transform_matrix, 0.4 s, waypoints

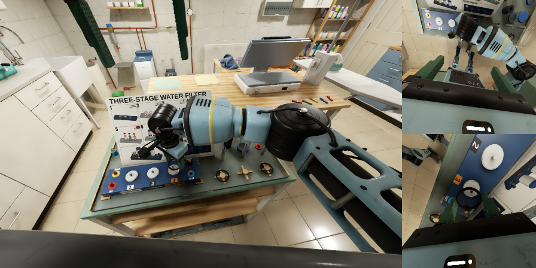R 433 120 952, -1 0 -100, 53 85 -1, 56. L 380 104 1335, -4 -8 -100, 12 -99 7, 110. Base. Head 3 45. Camera 150 5 1394, 71 4 -71, 5 -100 0
right matrix: -0.846 0.533 -0.005 0.433 0.533 0.846 -0.003 0.120 0.003 -0.005 -1.000 0.952; gripper: 0.056
left matrix: 0.992 0.117 -0.045 0.380 0.113 -0.990 -0.080 0.104 -0.054 0.074 -0.996 1.335; gripper: 0.110
base: 0.000 0.000 0.000
head: 0.052 0.784

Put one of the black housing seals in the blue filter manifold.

right matrix: -0.846 0.533 -0.001 0.432 0.533 0.846 0.002 0.131 0.002 0.002 -1.000 0.926; gripper: 0.047
left matrix: 0.992 0.117 -0.045 0.380 0.113 -0.990 -0.080 0.103 -0.054 0.074 -0.996 1.335
